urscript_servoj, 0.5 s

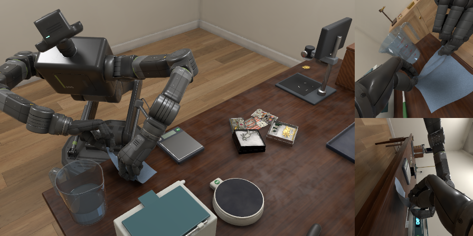R joints 132 -7 -98 56 -18 41 69, 605 289 69, 36 65 -67, -70 66 27, 0, tips 13 41 125, 23 47 124, 2 48 126, -10 43 56, -22 42 51. L joints -21 124 50 70 139 -60 -44, 680 379 49, 6 -5 -100, -72 69 -8, 0, tips 16 -44 122, 23 -55 124, 6 -54 124, -10 -43 56, -22 -42 51. Torso joints 24. Camera 1295 601 750, -78 -11 -61, -12 99 -1
servoj([2.3035, -0.1228, -1.7019, 0.9808, -0.3081, 0.7182, 1.2016]) # right
rq_move(255) # right
set_thumb([0.013, 0.041, 0.125]) # right
set_index([0.023, 0.047, 0.124]) # right
set_middle([0.002, 0.048, 0.126]) # right
set_ring([-0.010, 0.043, 0.056]) # right
set_little([-0.022, 0.042, 0.051]) # right
servoj([-0.3744, 2.1591, 0.8655, 1.2301, 2.4187, -1.0480, -0.7628]) # left
rq_move(255) # left
set_thumb([0.016, -0.044, 0.122]) # left
set_index([0.023, -0.055, 0.124]) # left
set_middle([0.006, -0.054, 0.124]) # left
set_ring([-0.010, -0.043, 0.056]) # left
set_little([-0.022, -0.042, 0.051]) # left
set_torso([0.024])

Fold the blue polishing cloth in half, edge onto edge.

servoj([2.3493, -0.1510, -1.7152, 0.9989, -0.4070, 0.7055, 1.2765]) # right
rq_move(254) # right
set_thumb([0.017, 0.060, 0.118]) # right
set_index([0.021, 0.040, 0.122]) # right
set_middle([0.005, 0.039, 0.121]) # right
set_ring([-0.011, 0.042, 0.056]) # right
servoj([-0.3622, 2.1059, 0.8757, 1.2637, 2.4245, -1.0317, -0.7807]) # left
rq_move(254) # left
set_thumb([0.017, -0.056, 0.117]) # left
set_index([0.021, -0.047, 0.121]) # left
set_middle([0.005, -0.049, 0.121]) # left
set_little([-0.021, -0.042, 0.051]) # left
